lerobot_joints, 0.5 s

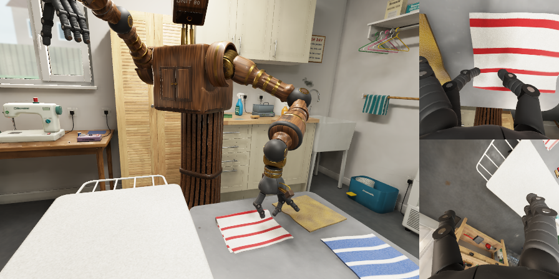R joints 111 -21 3 8 -112 -67, 676 14 1334, 0 0 -100, 0 100 0, 126, tips 0 -75 145, 23 74 147, 0 74 147, -23 74 147. L joints -29 66 99 61 -65 146, 332 544 785, 0 0 -100, 73 -68 0, 32, tips 0 25 145, 23 -103 129, 0 -24 147, -23 -102 129. Torso joints 806. Camera 1038 668 1220, -86 -45 -24, -47 88 3
{"right_j1.pos": 110.8, "right_j2.pos": -21.0, "right_j3.pos": 3.2, "right_j4.pos": 7.9, "right_j5.pos": -112.5, "right_j6.pos": -67.2, "right_grip.pos": 100, "right_thumb_x.pos": 0.0, "right_thumb_y.pos": -75.3, "right_thumb_z.pos": 145.1, "right_index_x.pos": 23.0, "right_index_y.pos": 73.6, "right_index_z.pos": 146.7, "right_middle_x.pos": 0.0, "right_middle_y.pos": 73.6, "right_middle_z.pos": 146.7, "right_ring_x.pos": -23.0, "right_ring_y.pos": 73.6, "right_ring_z.pos": 146.7, "left_j1.pos": -28.7, "left_j2.pos": 65.9, "left_j3.pos": 99.0, "left_j4.pos": 61.5, "left_j5.pos": -65.3, "left_j6.pos": 146.0, "left_grip.pos": 25, "left_thumb_x.pos": 0.0, "left_thumb_y.pos": 25.5, "left_thumb_z.pos": 144.7, "left_index_x.pos": 23.0, "left_index_y.pos": -102.8, "left_index_z.pos": 129.0, "left_middle_x.pos": 0.0, "left_middle_y.pos": -24.2, "left_middle_z.pos": 146.6, "left_ring_x.pos": -23.0, "left_ring_y.pos": -102.5, "left_ring_z.pos": 129.1, "t1.pos": 805.7}

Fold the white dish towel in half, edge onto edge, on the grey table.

{"right_j1.pos": 110.7, "right_j2.pos": -21.0, "right_j3.pos": 3.3, "right_j4.pos": 7.9, "right_j5.pos": -112.5, "right_j6.pos": -67.2, "right_grip.pos": 100, "right_thumb_x.pos": 0.0, "right_thumb_y.pos": -75.3, "right_thumb_z.pos": 145.1, "right_index_x.pos": 23.0, "right_index_y.pos": 73.6, "right_index_z.pos": 146.8, "right_middle_x.pos": 0.0, "right_middle_y.pos": 73.6, "right_middle_z.pos": 146.8, "right_ring_x.pos": -23.0, "right_ring_y.pos": 73.6, "right_ring_z.pos": 146.8, "left_j1.pos": -24.7, "left_j2.pos": 60.0, "left_j3.pos": 96.2, "left_j4.pos": 57.4, "left_j5.pos": -69.2, "left_j6.pos": 142.6, "left_grip.pos": 25, "left_thumb_x.pos": 0.0, "left_thumb_y.pos": 25.6, "left_thumb_z.pos": 144.4, "left_index_x.pos": 23.0, "left_index_y.pos": -102.5, "left_index_z.pos": 128.6, "left_middle_x.pos": 0.0, "left_middle_y.pos": -24.4, "left_middle_z.pos": 147.2, "left_ring_x.pos": -23.0, "left_ring_y.pos": -102.7, "left_ring_z.pos": 128.9, "t1.pos": 805.7}
